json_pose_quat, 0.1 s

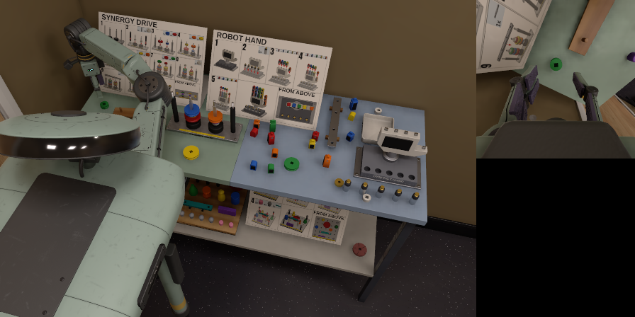R 738 371 94, 0 0 -100, -86 -51 0, 63. Base. Camera -271 -419 1175, 60 15 -79, 25 -97 0
{"arm": {"position": [0.738, 0.371, 0.094], "rotation": [0.000, 0.869, -0.496, 0.001], "gripper": 0.063}, "base": [0.000, 0.000, 0.000]}

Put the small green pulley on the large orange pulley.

{"arm": {"position": [0.738, 0.371, 0.080], "rotation": [0.000, 0.868, -0.496, -0.003], "gripper": 0.044}}
